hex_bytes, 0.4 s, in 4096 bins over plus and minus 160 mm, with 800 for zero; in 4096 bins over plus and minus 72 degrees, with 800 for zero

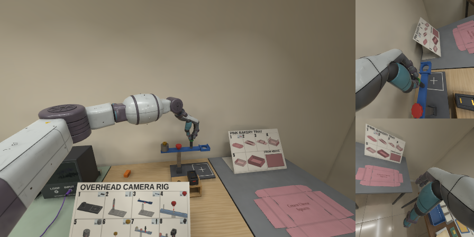R 755 205 98, 0 100 0, 41 0 91, 119, tips 21 -13 152, 30 130 154, 6 130 155. L 91 343 711, 4 100 0, -80 3 -59, 9, tips 21 -43 152, 30 -70 153, 6 -75 154. Base. Head 25 17. Camera 1451, 0 30 95, 100 0 0

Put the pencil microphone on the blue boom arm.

80080080080080080000080080080080080080080080080080280F936800800800FFF800800800800800800800800800800800800800800
